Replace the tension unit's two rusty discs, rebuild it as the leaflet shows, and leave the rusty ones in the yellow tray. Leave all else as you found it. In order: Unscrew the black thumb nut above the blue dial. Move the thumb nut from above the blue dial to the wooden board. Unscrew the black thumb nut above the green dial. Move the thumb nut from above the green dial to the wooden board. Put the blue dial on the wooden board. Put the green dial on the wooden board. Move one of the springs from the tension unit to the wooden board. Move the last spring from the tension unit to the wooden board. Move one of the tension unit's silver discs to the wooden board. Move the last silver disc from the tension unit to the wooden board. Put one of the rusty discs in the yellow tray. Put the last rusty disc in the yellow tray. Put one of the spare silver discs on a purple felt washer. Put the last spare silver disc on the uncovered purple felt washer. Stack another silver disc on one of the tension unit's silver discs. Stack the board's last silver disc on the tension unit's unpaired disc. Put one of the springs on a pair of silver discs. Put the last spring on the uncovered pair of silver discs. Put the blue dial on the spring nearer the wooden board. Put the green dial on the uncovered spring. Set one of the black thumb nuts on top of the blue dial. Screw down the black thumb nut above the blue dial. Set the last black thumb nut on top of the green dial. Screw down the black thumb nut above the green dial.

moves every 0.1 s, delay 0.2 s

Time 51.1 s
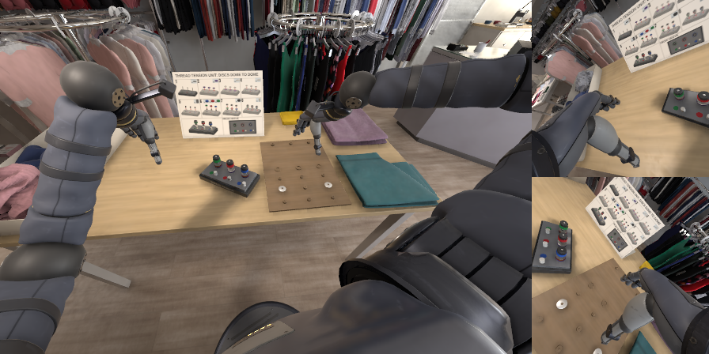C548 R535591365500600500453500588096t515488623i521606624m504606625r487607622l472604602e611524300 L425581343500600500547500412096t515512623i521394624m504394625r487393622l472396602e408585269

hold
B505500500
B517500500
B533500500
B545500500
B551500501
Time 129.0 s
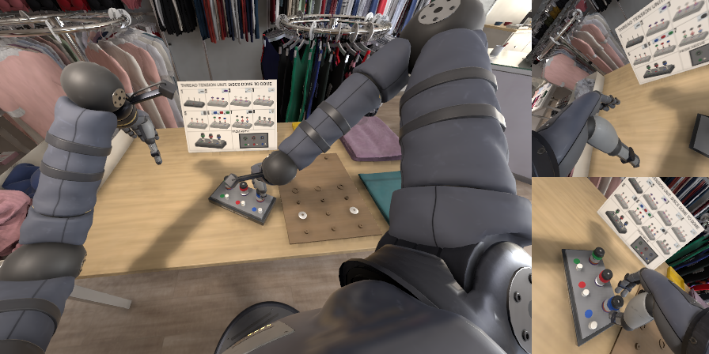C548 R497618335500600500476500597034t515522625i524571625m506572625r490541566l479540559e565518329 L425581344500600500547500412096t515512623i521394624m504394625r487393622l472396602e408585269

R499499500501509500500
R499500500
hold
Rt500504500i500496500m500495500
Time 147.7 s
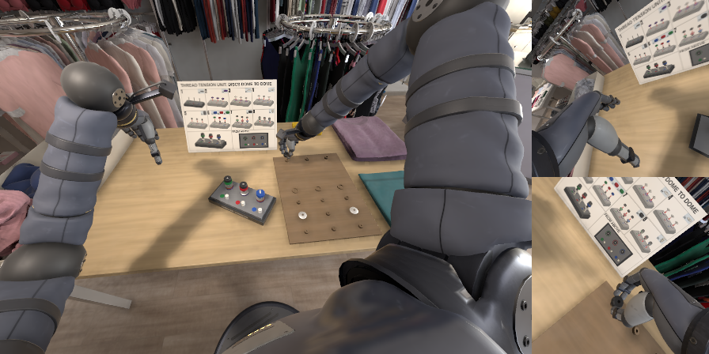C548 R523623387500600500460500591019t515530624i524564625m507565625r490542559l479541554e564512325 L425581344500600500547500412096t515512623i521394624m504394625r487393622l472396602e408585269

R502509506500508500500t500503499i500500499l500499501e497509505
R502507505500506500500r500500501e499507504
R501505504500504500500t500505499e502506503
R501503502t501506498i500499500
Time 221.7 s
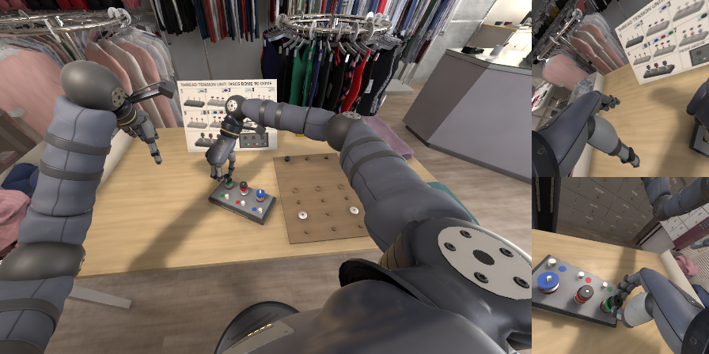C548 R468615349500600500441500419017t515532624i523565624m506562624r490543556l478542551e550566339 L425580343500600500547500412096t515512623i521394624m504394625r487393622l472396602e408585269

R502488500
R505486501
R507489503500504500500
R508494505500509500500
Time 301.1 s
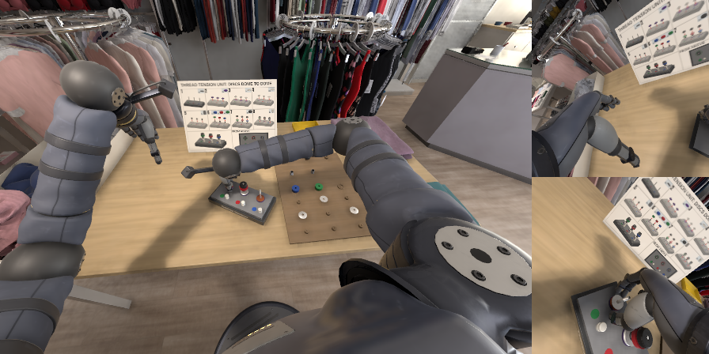C548 R468627349500600500476500597035t515522625i524571626m506571625r490540566l478540559e554568339 L425580344500600500547500412096t515512623i521394624m504394625r487393622l472396602e408585269

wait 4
Rt500503500i500499500m500499500
R500499499t501506499i500497499m500497499r500500498l501500499
Rt500506500i500495500m500495500r500500501l501499500
Rt500501500i500498500m500498500r500500501
Rt500504499i500499500m500499500r499500500
Rt500501500i500498500m500498500r499500500
Rt500504500r500500499
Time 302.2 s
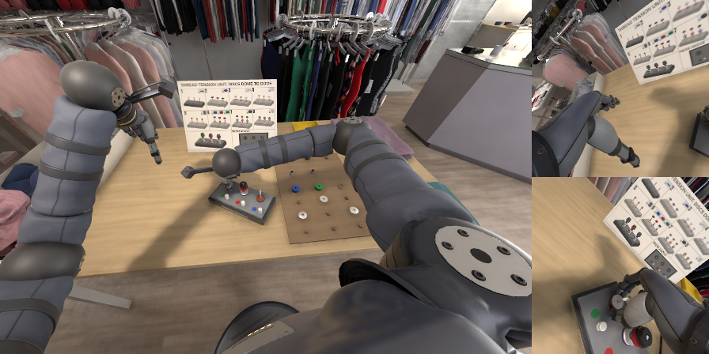C548 R468627349500600500476500597026t515527624i523568625m506568625r490540566l479539559e554568339 L425580344500600500547500412096t515512623i521394624m504394625r487393622l472396602e408585269

Rt500505499i500498499m500498499r500500497l500501498
Rt500504499i500498499m500498499l501500497
Rt500504499i500498500r500500497
Rm500498500r500501498l500501498
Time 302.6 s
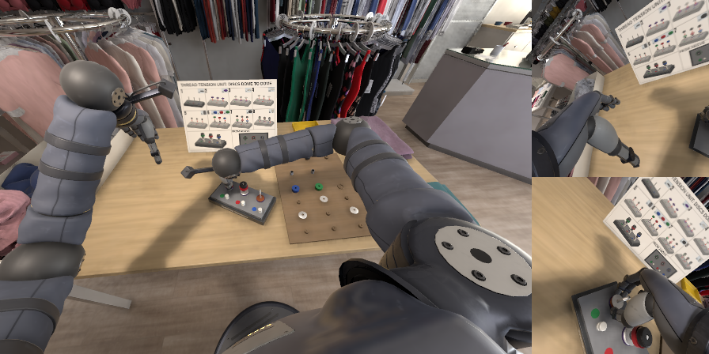C548 R468627349500600500476500597022t515529624i524566625m506566625r490540564l479539558e554568339 L425580344500600500547500412096t515512623i521394624m504394625r487393622l472396602e408585269

hold
Rr500501499l500501499
hold
Rt500503499
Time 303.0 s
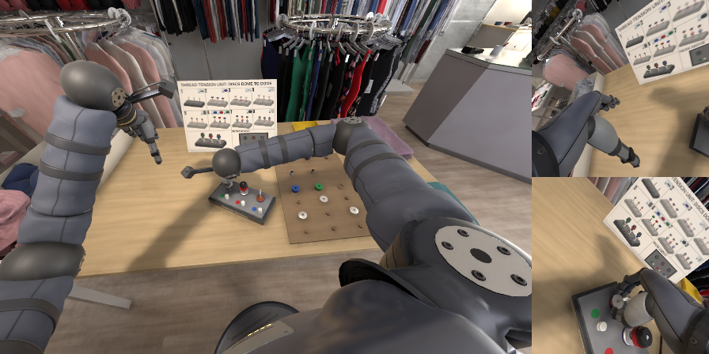C548 R468627349500600500476500597022t515529624i524566625m506566625r490541562l479540555e554568339 L425580344500600500547500412096t515512623i521394624m504394625r487393622l472396602e408585269

Rt500502500m500499500
Rt500501500i500499500r500500501l500500501
R500497500l500499501
R500495500r500500502l500499502
R500493500i500500499
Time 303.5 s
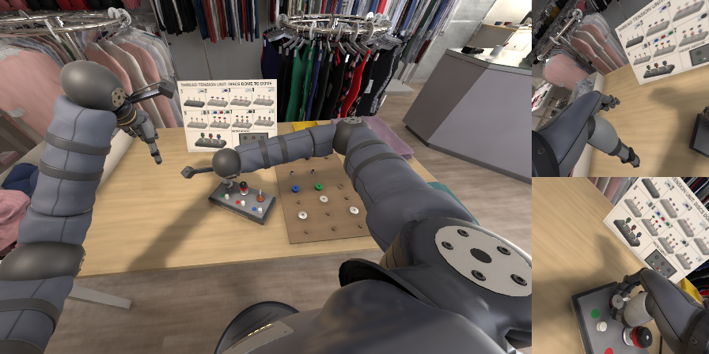C548 R468627349500600500476500597022t515528624i524566626m506566625r490541561l479540555e554568339 L425580344500600500547500412096t515512623i521394624m504394625r487393622l472396602e408585269

R500491500
R500490499t500501500r500500501
R500491499l501500501
R500491500t500503499i500499500
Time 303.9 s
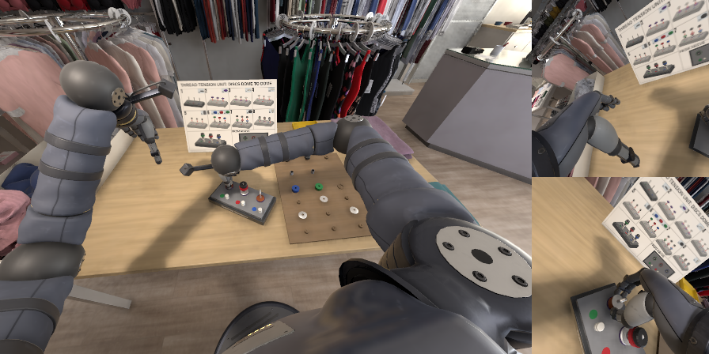C548 R468624349500600500476500597023t515528624i524566625m506566625r490541563l478539557e554567339 L425580344500600500547500412096t515512623i521394624m504394625r487393622l472396602e408585269

R501491500r500500499l500500499
R500492500
R499492500t500503499i499498500m500498499
R499492500t500505499r500500498l501501499
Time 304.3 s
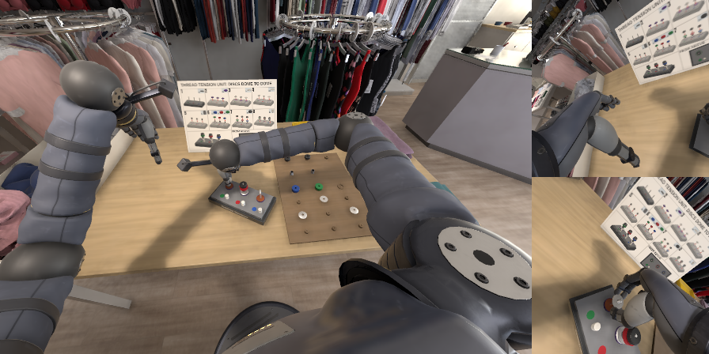C548 R468620349500600500476500597022t515529624i524566625m506566625r490541564l479539558e554565339 L425580344500600500547500412096t515512623i521394624m504394625r487393622l472396602e408585269

R500491500m500497499l501501498
R500490500m500498499r500501498
R501489500r500501498l500500498e502491501
R505488500t500495501i501501500m500502501r500500502l500500502
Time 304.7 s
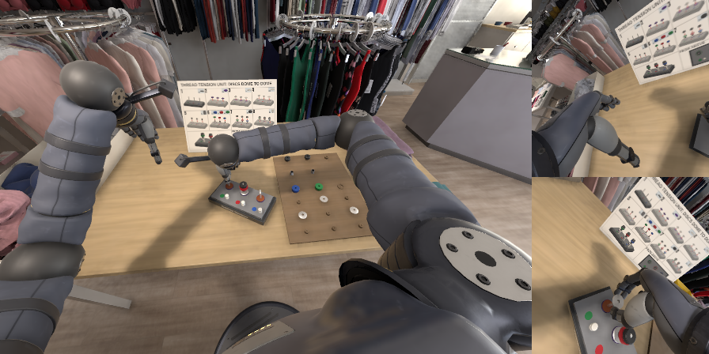C548 R468616349500600500476500597019t515531624i523565625m506565625r490541562l479540556e554564339 L425580344500600500547500412096t515512623i521394624m504394625r487393622l472396602e408585269

R512487500l500499502
R521492500
R530499501r500500502l500500502
R537502502r500500502l500500502
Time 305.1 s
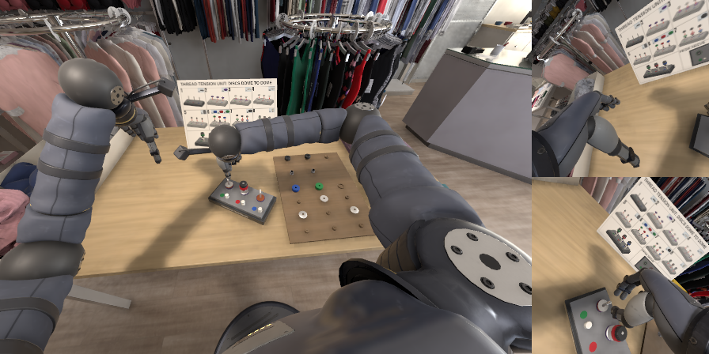C548 R470610349500600500476500597020t515530624i524565625m506565625r490541563l479540556e557560339 L425580344500600500547500412096t515512623i521394624m504394625r487393622l472396602e408584269

R541502502r500500502
R542501503l500500501e544497486
R543499503r500499501e544494483
R543500502e543496480
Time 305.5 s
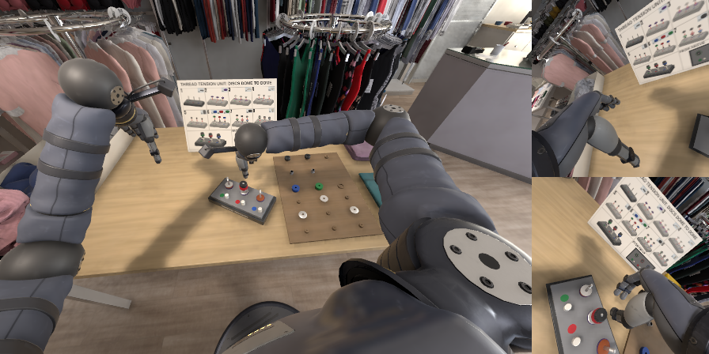C548 R486610350500600500476500597022t515528624i524565625m506566625r490541565l478539559e573560336 L425580344500600500547500412096t515512623i521394624m504394625r487393622l472396602e408584269

R544502500e543499476
R544502500e544497472
R545503500
R544504499 L500500499
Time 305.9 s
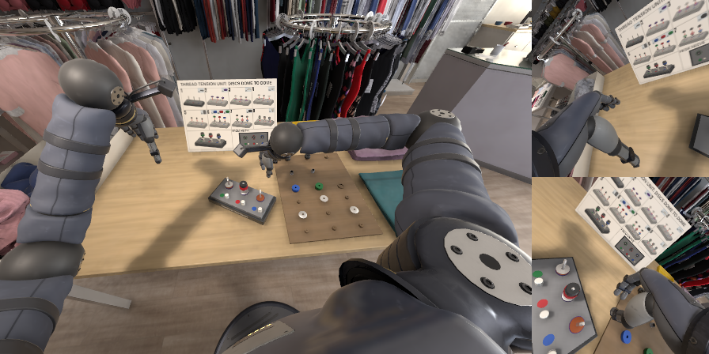C548 R505611351500600500476500597022t515528624i524565625m506566625r490540566l478540559e593559327 L425580344500600500547500412096t515512623i521394624m504394625r487393622l472396602e408584269

R542505498
R542506497
R542506496
R542506494
